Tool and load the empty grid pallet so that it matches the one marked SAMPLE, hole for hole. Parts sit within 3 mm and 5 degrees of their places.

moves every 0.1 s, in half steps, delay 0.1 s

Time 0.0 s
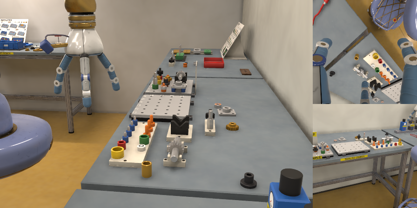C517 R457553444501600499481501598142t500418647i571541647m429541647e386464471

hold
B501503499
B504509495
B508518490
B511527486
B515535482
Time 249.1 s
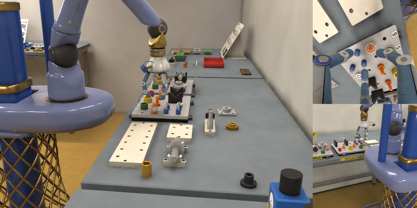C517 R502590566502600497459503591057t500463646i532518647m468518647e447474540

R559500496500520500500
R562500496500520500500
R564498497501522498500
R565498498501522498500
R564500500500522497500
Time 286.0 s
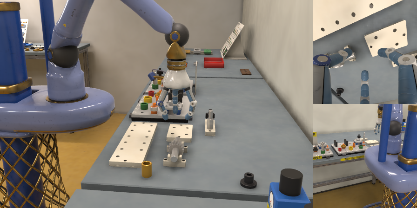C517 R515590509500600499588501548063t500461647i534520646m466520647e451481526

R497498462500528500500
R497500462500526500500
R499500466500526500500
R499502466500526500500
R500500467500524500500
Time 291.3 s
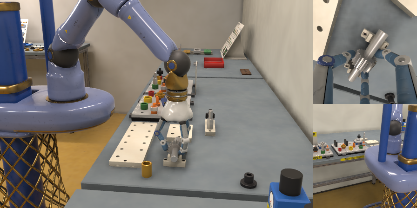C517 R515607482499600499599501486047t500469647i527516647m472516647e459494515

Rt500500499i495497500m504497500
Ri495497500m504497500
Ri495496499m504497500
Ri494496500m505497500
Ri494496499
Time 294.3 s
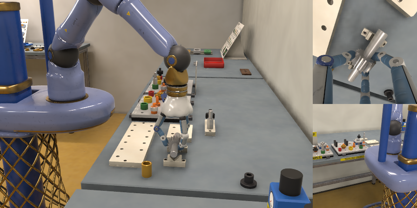C517 R515603482499600499599500486035t500470646i518513647m480513647e457493515

R499488502
R499492502502500501500
hold
hold
hold
R500490500
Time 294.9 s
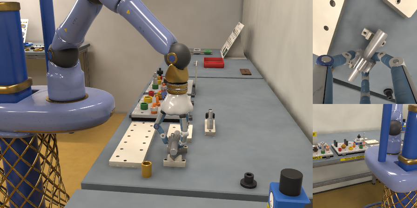C517 R515602482499600500599501486035t500470646i518513647m480513647e457492516

R501482498
R501476498
R498474499
R498472499
R500470500
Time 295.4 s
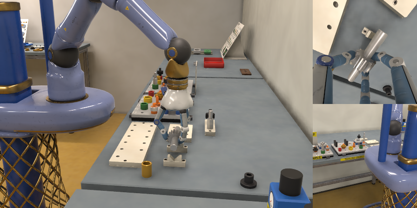C517 R515598482499600500599501486035t500470646i518513647m480513647e456491517

R500468500
R500466500
R501466508
R502470520
R504482531
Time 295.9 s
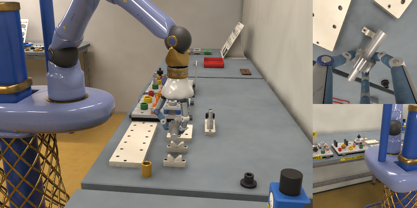C517 R515590483499600500599501486034t500470646i518513647m481513647e454488519

R501492537
R501498541
R502498545
R501496547
R503492548e493486515
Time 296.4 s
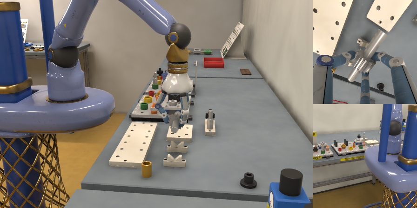C517 R516589494499600499599501486034t500470646i518513647m481513647e453484524

R503492548
R503496548
R500496551
R499494553
R499494553
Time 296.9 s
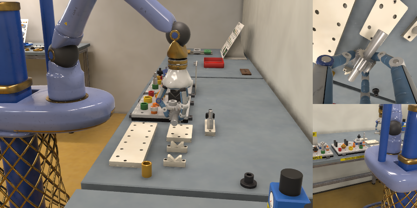C517 R517589507499600499599501486034t500470646i518513647m481513647e453481529

R503494554
R503494554
R503494554
R502496555
R504496557
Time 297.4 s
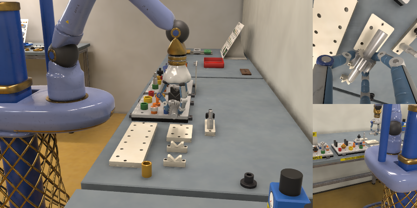C517 R517589522499600499599501486034t500470646i518513647m481513647e452478536

R504494557
R504492557
R504494557
R504494557
R502494558
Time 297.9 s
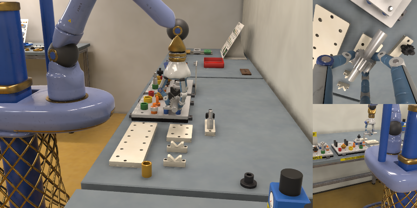C517 R518589537499600499599501486034t500470646i518513647m481513647e453476542

R502496558
R504496559
R505496558
R502496558
R502496558
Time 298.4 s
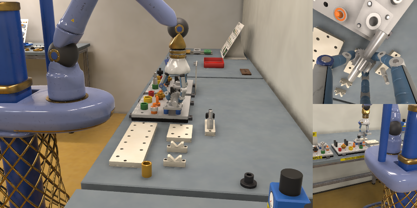C517 R519589553499600499599501486034t500470646i518513647m481513647e454475548

R501496557
R499498556
R501500557
R502498558
R504496557
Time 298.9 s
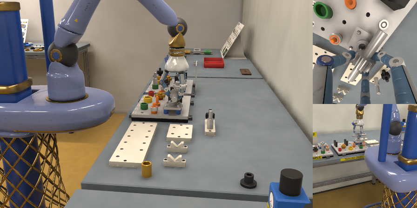C517 R520589569499600499599501486034t500470646i518512647m481513647e456476554

R505492552
R501494550
R500496548
R503496548
R503496548
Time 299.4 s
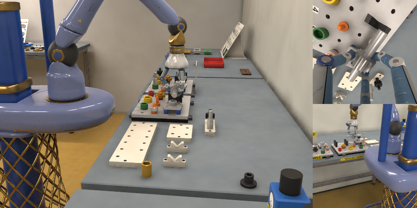C517 R521589583499600499599501486034t500470646i518512647m481513647e459477559

R503496548
R502494545
R502496542
R502498542
R502494542e511508512
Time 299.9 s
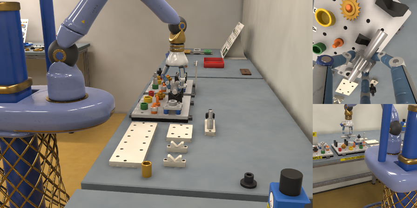C517 R521589596499600499599501486034t500470646i518512647m481513647e461478564

R503492538
R501494537
R500496538
R500496536
R502496532
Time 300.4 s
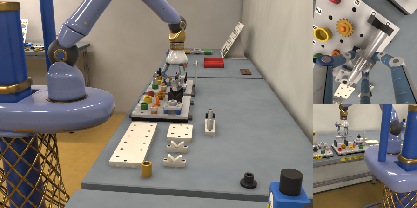C517 R522589607499600499599501486034t500470646i518512647m481513647e464481568

R500500528
R500504523
R499508514
R499512507
R500514503
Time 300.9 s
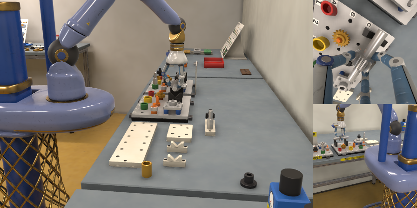C517 R522591613499600499599501486034t500470646i518512647m481513647e466483572

R500510500
R498504499
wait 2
R500494500
hold
R500498500
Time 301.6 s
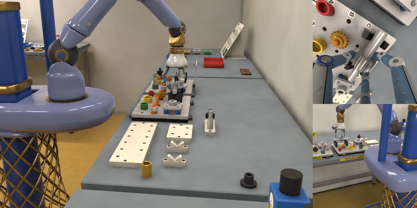C517 R522594613499600500599501486034t500470646i518512647m481513647e468484573

R500500500
R500502500498500499500t500527488i465477471m534478473
R500502500
R500504500
R498502499
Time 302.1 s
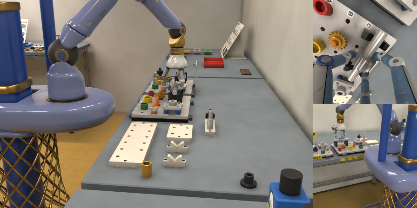C517 R523596613499600499599501486034t500470646i518512647m481512646e468484573

R498498499
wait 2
R500496500
hold
R500498500
R498500499
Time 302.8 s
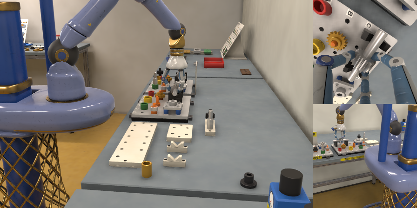C517 R523596613499600499599501486034t500470646i518512647m481512646e469485573

R498500499
R500500500
R500502500
hold
R498500499
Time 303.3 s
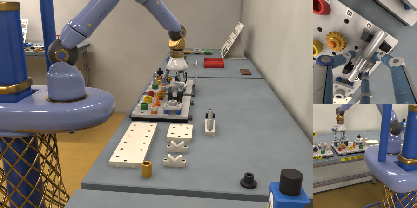C517 R523598613499600499599500486034t500470646i518512647m481512646e469485574

R498502499
R498502499
R498504499
R498496499
hold
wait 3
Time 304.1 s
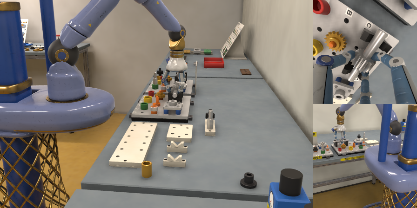C517 R523598613499600499599500486034t500470646i518512647m481512646e469486574

hold
R497500500t500515495i480487488m519488489
Rt500499500i499500500m501500500
Ri501500500m499500500
Rt500498500i501500500m499500500
Rt500498500i501500500m499500500
Rt500498500i502500500m498500500
Rt500494500i509503499m491504499
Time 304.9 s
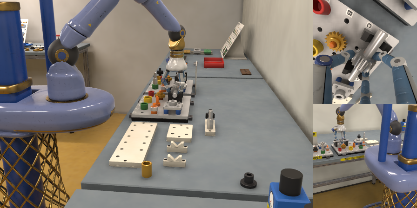C517 R522598613499600499599500486040t500467646i520515647m478515647e469485574

Ri512504499m489504499
Rt500497500i513504498m489503499
Rt500501500i511503499
Rt500503501i510502501m493501501
Rt500503500i509502501
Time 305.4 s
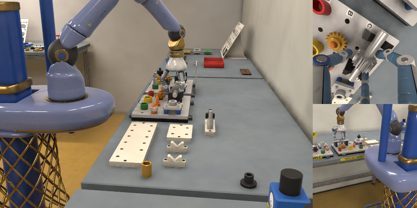C517 R522598613499600499599500486055t500462646i530517645m471518645e469485574

Rt500502500
Rt500501500i506502501
Ri505502502
Ri504502502m495501501
R503498500m496501502
R503490500i503501502
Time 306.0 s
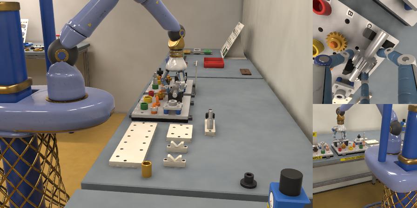C517 R522598613500600499599500486056t500465646i533518646m469518646e469485574

R502482501
R500478500i499500501m498500501
R500474500i496499499m502499499
R500470497i495499499m504499499
R500468497t500505500i493497499m507497499
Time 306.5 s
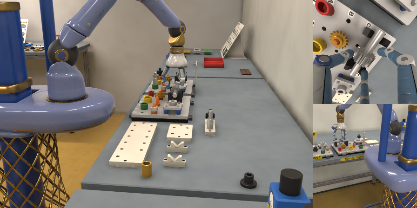C517 R522593613499600499599500486059t500465646i534519648m466518648e467484573

R497468495
R496474486t500505500i495497500m505497500
R494484472i496498499m504498499
R494494462t500511497i486492495m514492495
R495498458t500502500i496498499m504498499
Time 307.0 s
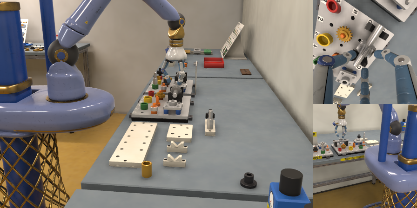C517 R521586610499600499599500486044t500471646i526515647m474515647e463480571

R492500455t500509497i489494496m511494496
R489498453500494500500t500495501i505503502m495503502
R489498450500490500500
R490498449499490502500t500494502i507504503m493504503
R491500447499488502500
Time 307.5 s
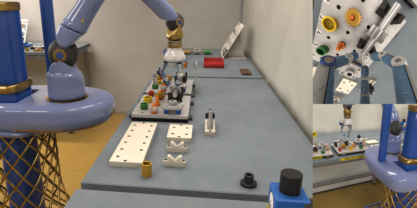C517 R519586597500600499600500490034t500474645i521512645m479512645e459477565

R494500447500486500500
R494500447500486500500
R491500444500488500500
R489502443500488500500
R489502440499486502500
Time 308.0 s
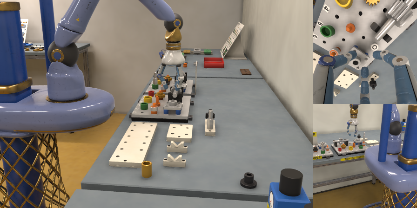C517 R517586583500600499600500502040t500472646i524514647m476514647e454474559

R490500439499486502500
R489498440500486500500
R488498442498484499500
R487500439497484500500
R487502436499486502500
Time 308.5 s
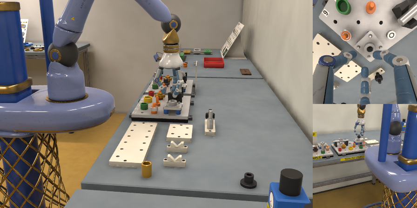C517 R514586566500600499599500516040t500472646i524514647m476514647e450472553

R485502435500486500500
R484500434500484500500
R484498434499484502500
R487498433499484502500
R485500435500484500500
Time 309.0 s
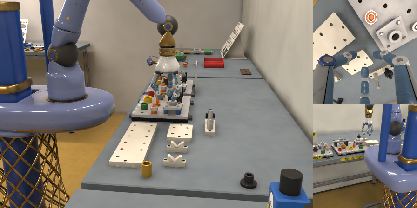C517 R510586548500600499595500530040t500472646i524514647m476514647e446471547

R485500435500486500500
R488500434500486500500e490502471
R489500433497484500500e492504468
R487500429497484500500e494506472
R488500432500484500500
